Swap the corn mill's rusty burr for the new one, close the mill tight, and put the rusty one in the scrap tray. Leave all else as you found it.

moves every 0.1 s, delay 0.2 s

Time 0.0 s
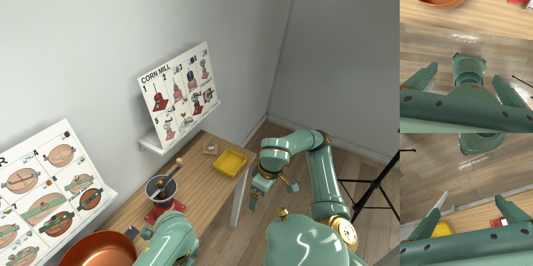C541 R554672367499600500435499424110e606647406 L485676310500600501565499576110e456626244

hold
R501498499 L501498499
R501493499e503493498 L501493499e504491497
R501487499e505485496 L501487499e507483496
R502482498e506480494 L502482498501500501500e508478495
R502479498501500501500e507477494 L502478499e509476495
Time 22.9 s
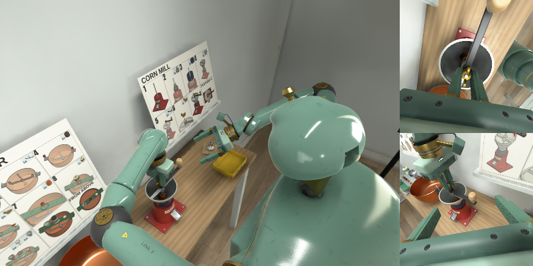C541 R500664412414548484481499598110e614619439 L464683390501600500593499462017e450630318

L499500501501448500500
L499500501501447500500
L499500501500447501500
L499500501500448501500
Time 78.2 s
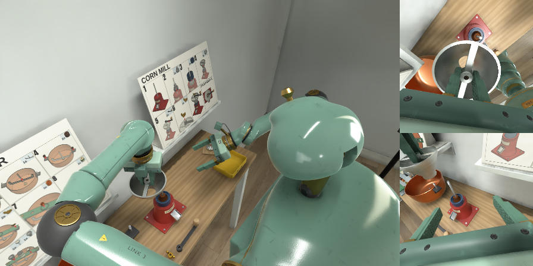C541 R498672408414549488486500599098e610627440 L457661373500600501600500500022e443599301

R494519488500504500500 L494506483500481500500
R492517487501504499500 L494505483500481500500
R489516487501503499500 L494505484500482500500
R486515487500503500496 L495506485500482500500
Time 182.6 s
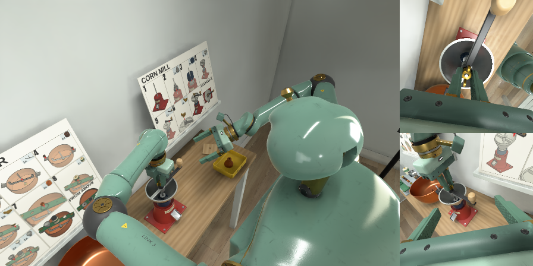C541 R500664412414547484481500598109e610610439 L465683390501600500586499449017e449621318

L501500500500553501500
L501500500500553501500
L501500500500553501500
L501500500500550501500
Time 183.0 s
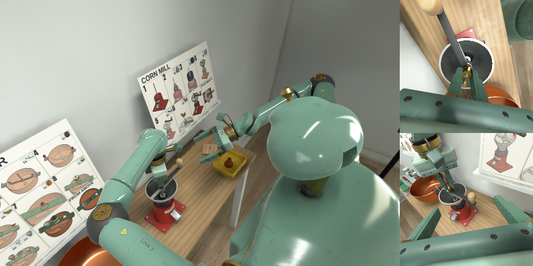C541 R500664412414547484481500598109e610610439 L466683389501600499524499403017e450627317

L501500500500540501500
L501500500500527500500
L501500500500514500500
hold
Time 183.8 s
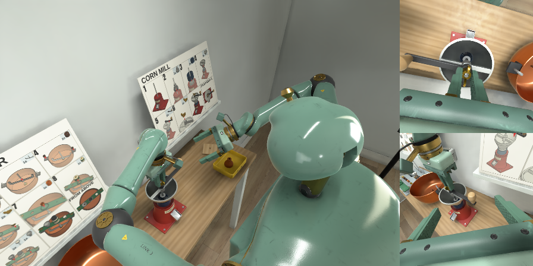C541 R500664412414547484481500598109e610610439 L466683388500600499443499418017e451633318

L501500499500532500500
L501500500500528500500
L501500500500519500500
L501500500500510500500
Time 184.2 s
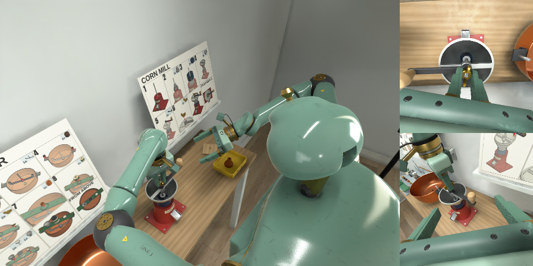C541 R500664412414547484481500598109e610610439 L465683387499600499419499441017e451635317

hold
hold
L501501499500506500500
L501501499500515500500
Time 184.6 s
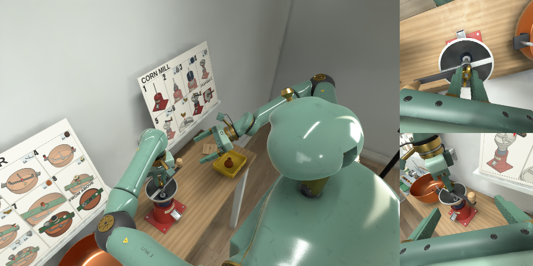C541 R500664412414547484481500598109e610610439 L465683387499600499410499457017e451636318

L501501499500525500500
L501501499500531500500
L501501499500528500500
L501500499500520500500
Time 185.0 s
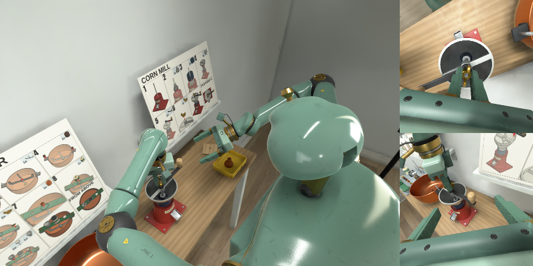C541 R500664412414547484481500598109e610610439 L465683387499600499403499477017e452637318

L501500499500510500500
hold
hold
L501500499500507500500
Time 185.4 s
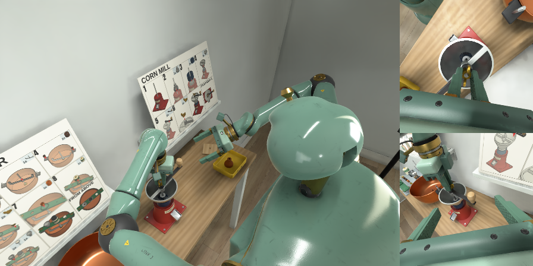C541 R500664412414547484481500598109e610610439 L464683387499600500400499507017e452639318

L501500500500515500500
L501500500500525500500
L501500500500532500500
L501500499500528500500
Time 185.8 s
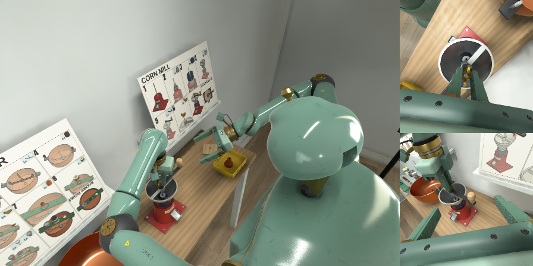C541 R500664412414547484481500598109e610610439 L464683387499600500402499518017e453640318

L501500499500519500500
L501500499500510500500
hold
hold
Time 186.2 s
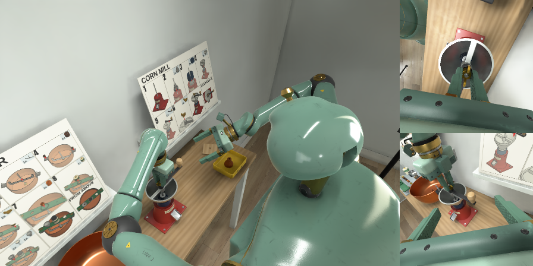C541 R500664412414547484481500598109e610610439 L463683387499600500416499554017e454642318

L501500499500508500500
L501500500500515500500
L501500500500517500500
L501500500500517500500
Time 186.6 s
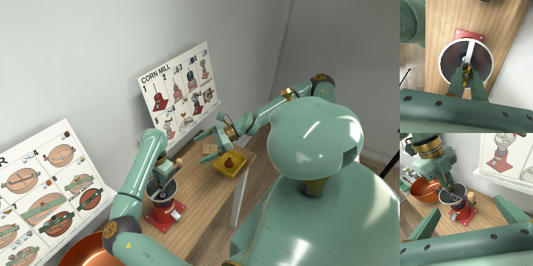C541 R500664412414547484481500598109e610610439 L463683387499600500420499560017e454643318

L501500500500511500500
hold
hold
L501500500500501500540
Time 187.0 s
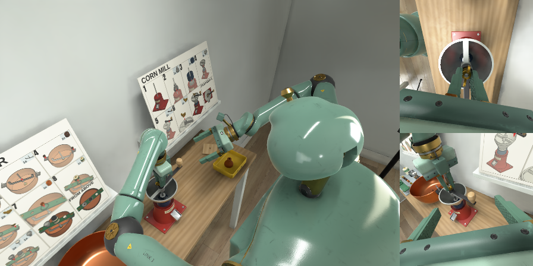C541 R500664412414547484481500598109e610610439 L463683387499600500434499575017e454644318

L500500500500501500540
L500499499501501500540
L500499499500501500511
L500499499500499500500
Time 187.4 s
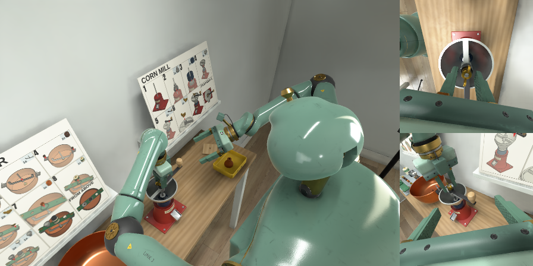C541 R500664412414547484481500598109e610610439 L463683387499600500434499576049e455644318

L500499500500492500500
L500500500500483500500
L500500499500470500500
L500499499500458500500
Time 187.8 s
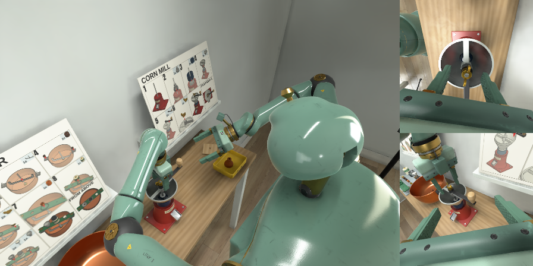C541 R500664412414547484481500598109e610610439 L463683387499600501431499572060e454644318

L500499499500454500500
L500499500500453500500
L500500500500453500500
L500500500501453500500
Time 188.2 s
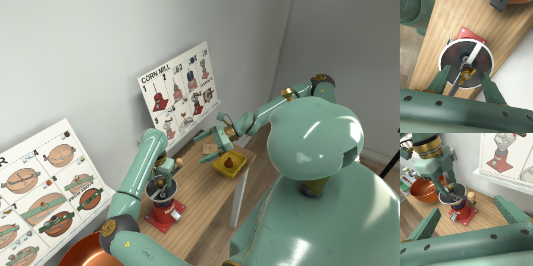C541 R500664412414547484481500598109e610610439 L464683387499600500403499524060e453640318

L501499500501454500500
L501499499500454500500
L500499499500453500500
L500500500500453500500
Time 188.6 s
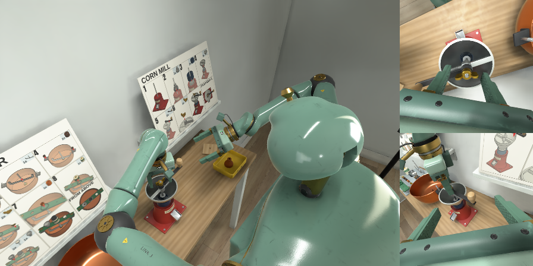C541 R500664412414547484481500598109e610610439 L465683387499600500411499455060e451635317

L500499500500454499500
L501499500500453499500
L500499499500453500500
L500500499500453500500
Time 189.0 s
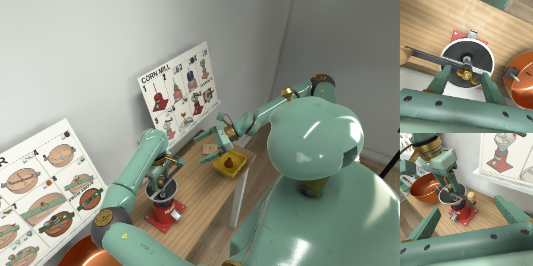C541 R500664412414547484481500598109e610610439 L466683388500600499461499408060e450631317

L500499500500454500500
L501499500500456500480
L501499500500465500500
L500499499500476500500
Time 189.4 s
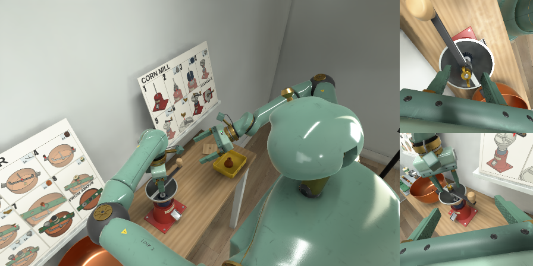C541 R500664412414547484481500598109e610610439 L466683390501600499531499405060e450626318

L500500499500488500500
hold
hold
L501499500500500500460
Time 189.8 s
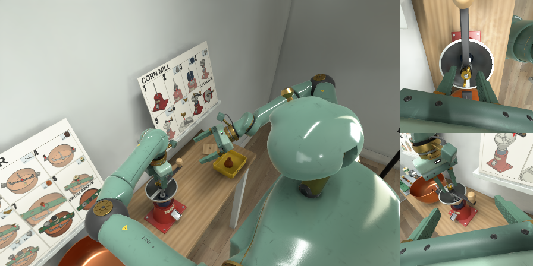C541 R500664412414547484481500598109e610610439 L465683390501600500565499424040e450623318

hold
hold
hold
hold
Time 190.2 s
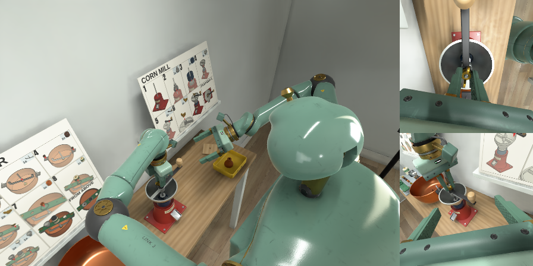C541 R500664412414547484481500598109e610610439 L466683390500600500565499424017e450623318

hold
L500499499500508500500
L500500499500515500500
L500500499500518500500
L500500499500518500500
L500500499500512500500
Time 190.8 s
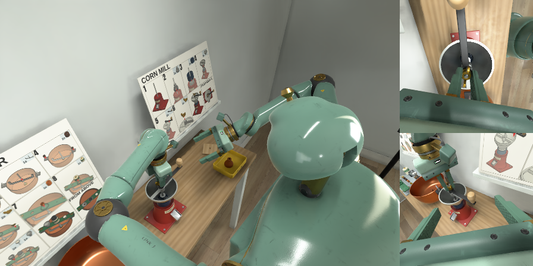C541 R500664412414547484481500598109e610610439 L466683390501600500558499418017e450624318

hold
hold
L500500499500506500500
L500499500500510500500
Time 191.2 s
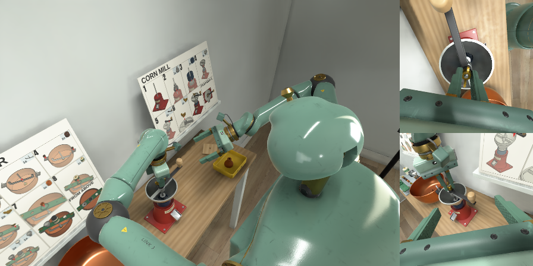C541 R500664412414547484481500598109e610610439 L466683390501600500545499411017e450625318

L500499500500511500500
L500499500500511500500
hold
hold
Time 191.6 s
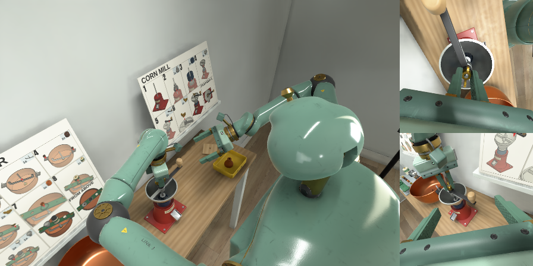C541 R500664412414547484481500598109e610610439 L466683390501600499537499407017e450626318

L500499500500503500500
hold
hold
L500499500501502500540
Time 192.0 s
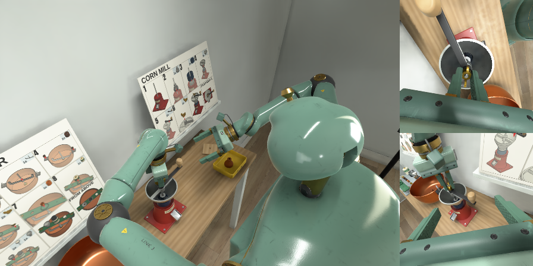C541 R500664412414547484481500598109e610610439 L466683389501600499532499405017e450626318

L500499500500502500540
L501500500500502500537
hold
hold
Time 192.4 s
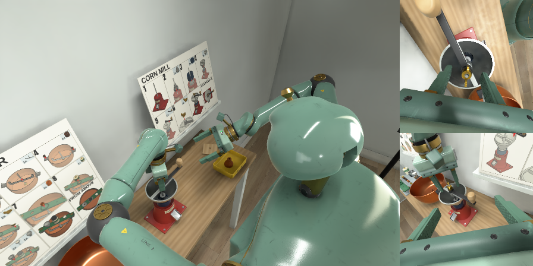C541 R500664412414547484481500598109e610610439 L466683390501600499531499405064e450626318

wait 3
L500497499500500500504
L500494499
L500490500
L500486500500500500505
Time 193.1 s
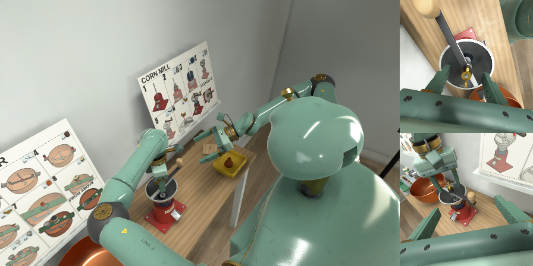C541 R500664412414547484481500598109e610610439 L466683390501600499530499405066e450626318

R501499500 L500480500
R502499500 L501475500500500500506
R504498501 L501473499500499500500
R506498503500501499500 L502473496500498500505
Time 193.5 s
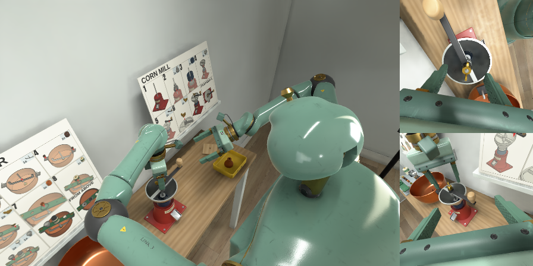C541 R500664412414547484481500598109e610610439 L466677390501600500530499405073e449622318

R508498504 L502476489500495500500
R509497505 L501480483500491500505
R511496506500501499500 L502485477500488500500
R512496507501502499500 L503488473500486500505
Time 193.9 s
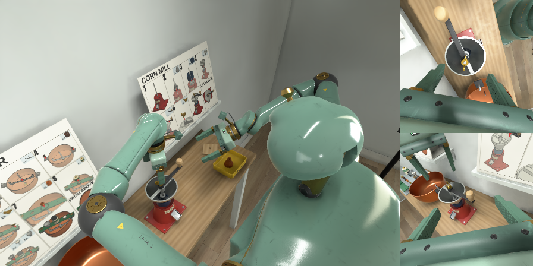C541 R503663414414548484482500598109e613608438 L466666388500600500534500406084e448615316

R513496507501502499500 L504489472499486499500
R514497507500502499500 L504488472499486499504
R514496507500502499500 L504489472499485500500
R514496507 L503489472500485500505
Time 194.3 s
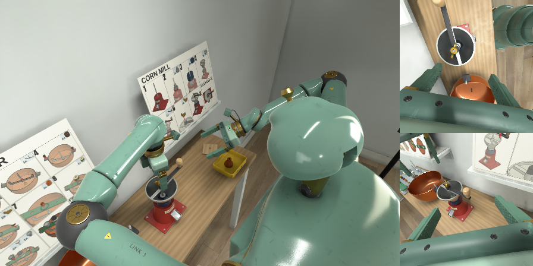C541 R508662416414549487484499599109e619606436 L467660377500600500551500414094e444608307

R512496506500501499500 L503489472500485499500
R509496505500501499500 L504489473499486499504
R508497505 L504489474499487500500
R507498504500501500500 L503490476499487500503
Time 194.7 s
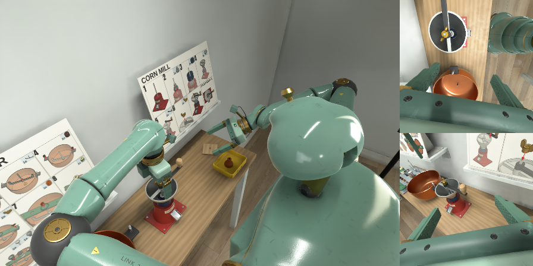C541 R514660420414550489487500599109e628612433 L468655366501600501569500428103e441601296

R505498502 L503491480499489499500
L502493485500492499500
R501499500500500499500 L501496490500495500500
L500497494499497500500
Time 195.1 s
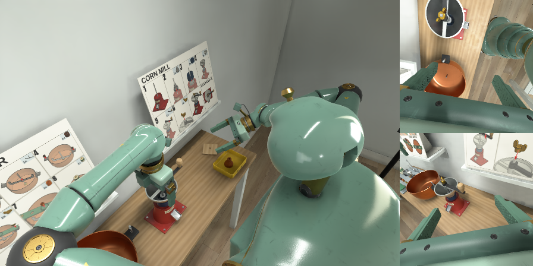C541 R517659421414550490488500599109e632615431 L470651356501600501581500442110e440596287

L500498497
R500500500
L500500499
hold
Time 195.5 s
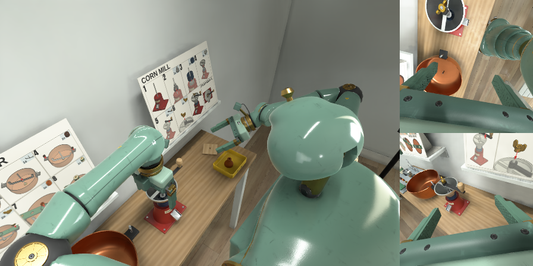C541 R517659421415551490488500599109e633615431 L470649353501600500584499446110e440594284

hold
hold
R501500500
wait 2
R500500500
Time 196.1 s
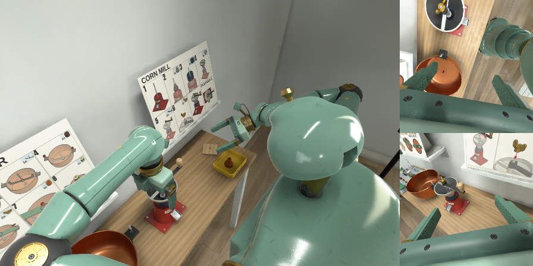C541 R517659421415551490488500599109e633615431 L470650353501600500584499446110e440594284

hold
hold
hold
hold
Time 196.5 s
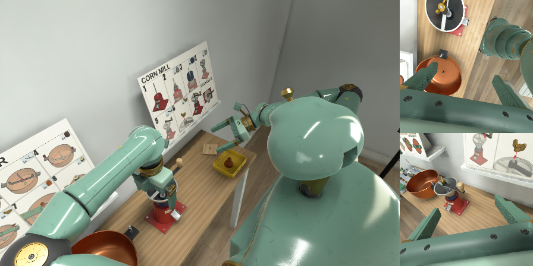C541 R517659422415551490488500599109e633615431 L470650353501600500584499446110e440594284

hold
hold
hold
hold
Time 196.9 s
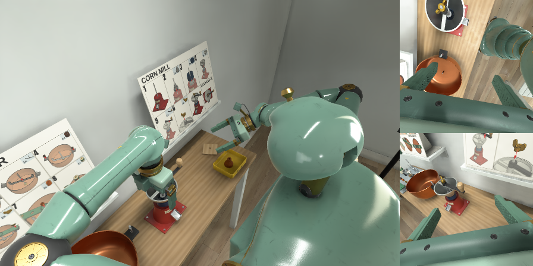C541 R517659422415551490488500599109e633615431 L470650353501600500584499446110e440594284

done
